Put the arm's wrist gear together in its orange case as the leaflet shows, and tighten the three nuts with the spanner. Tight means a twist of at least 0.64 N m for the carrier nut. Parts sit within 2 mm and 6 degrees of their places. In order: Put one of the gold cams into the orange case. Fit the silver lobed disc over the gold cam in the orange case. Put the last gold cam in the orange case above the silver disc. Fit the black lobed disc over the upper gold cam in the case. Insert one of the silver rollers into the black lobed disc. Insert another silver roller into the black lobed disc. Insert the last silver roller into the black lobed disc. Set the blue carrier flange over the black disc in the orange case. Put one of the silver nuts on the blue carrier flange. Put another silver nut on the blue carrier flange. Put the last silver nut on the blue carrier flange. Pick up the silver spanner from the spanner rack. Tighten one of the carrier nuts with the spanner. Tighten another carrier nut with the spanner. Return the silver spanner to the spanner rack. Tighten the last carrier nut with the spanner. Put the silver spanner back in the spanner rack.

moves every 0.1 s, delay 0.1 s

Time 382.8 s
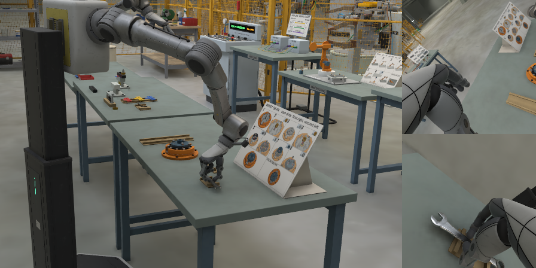C517 R516685709500600500408500460001t518538623i519563623m507549567r489546561e505563687 L451573895500600501402500522104t509510633i525388635m506387635r489387631e349558921

Rt500498500i500502500
Rt499496500i499504500
Rt499491500i499508501m500499504r500499503
Rt499494500m500498507r500498506
Ri499503501m500498508r500497507
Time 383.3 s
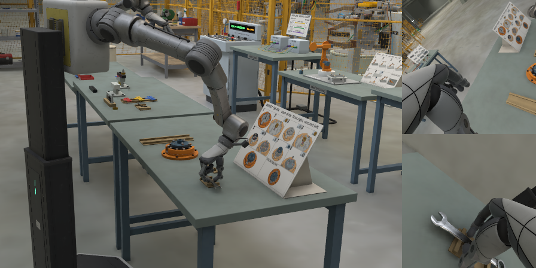C517 R516685709500600500408500460010t517532623i518569623m507548570r489546562e505563687 L451573895500600501402500522104t509510633i525388635m506387635r489387631e349558921

Rt500500499m500499508r500498507
hold
R499497500r500500503
R499490500m500501502
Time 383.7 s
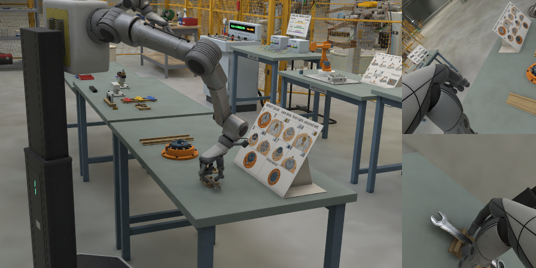C517 R516685709500600500408500460011t516531622i518570624m507547579r489543570e505563687 L451573895500600501402500522104t509510633i525388635m506387635r489387631e349558921

R499481500
R498476500
R498476500
R499485500
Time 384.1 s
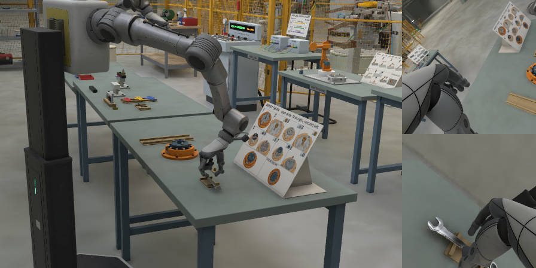C517 R516677709500600500408500460012t516531622i518570624m507547580r489543571e504556684 L451573894500600501402500522104t509510633i525388635m506387635r489387631e349558921

R499494500
hold
hold
hold
